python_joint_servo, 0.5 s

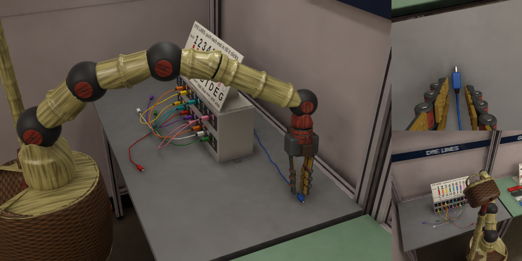R joints 22 49 16 50 -11 64 82, 750 -342 887, -4 -16 -99, -99 16 1, 24. Torso joints 169. Base. Camera 83 -1185 1737, 31 80 -52, 93 -38 -3
arm.servo_j([0.387, 0.857, 0.279, 0.870, -0.185, 1.110, 1.423])
arm.gripper.move(0.024)
torso.move(0.169)
base.move(0.000, 0.000, 0.000)

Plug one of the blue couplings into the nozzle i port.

arm.servo_j([0.388, 0.862, 0.287, 0.874, -0.184, 1.089, 1.413])
